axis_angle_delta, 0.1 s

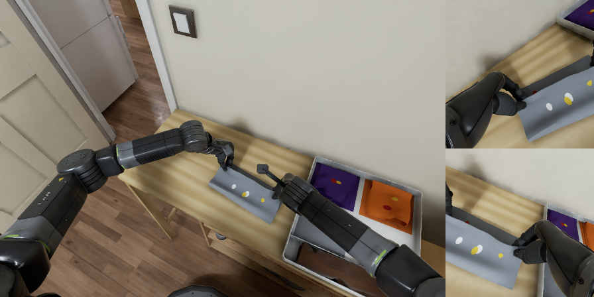R 541 -83 886, -14 28 -95, 98 -11 -18, 0, tips 14 40 125, 25 50 126, 5 49 127, -10 43 56, -22 42 51. L 566 108 885, -20 -19 -96, -98 12 18, 0, tips 15 -38 125, 25 -49 125, 8 -53 127, -10 -43 56, -22 -42 51. Base. Camera 182 -123 1613, 50 31 -81, 47 -88 -5

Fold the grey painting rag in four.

right position: 1.0 -0.1 -0.6; rotation: -0.13 0.94 -0.30 1.6; gripper: 0.0; thumb: 0.3 1.8 -0.6; index: -0.3 -0.8 -0.3; middle: 0.0 -0.9 -0.5; ring: 0.0 0.0 0.0; little: 0.1 -0.1 0.0
left position: 1.1 -0.1 -0.7; rotation: 0.30 0.95 0.00 1.2; thumb: 0.2 -2.0 -0.7; index: -0.3 0.8 -0.3; middle: -0.2 1.0 -0.5; ring: 0.0 0.0 0.0; little: 0.1 0.0 0.0
base: 0.0 0.0 0.0
